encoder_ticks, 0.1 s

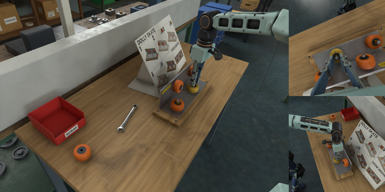R joints -97 -59 -132 61 -41 75 166, 337 -560 94, 0 0 -100, 46 89 0, 23. Torso joints 380. Camera 408 220 615, 16 -74 -65, -97 -25 5
949,1373,546,2739,1580,2906,3939,23,380

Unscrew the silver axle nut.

949,1371,546,2741,1579,2902,3939,23,380
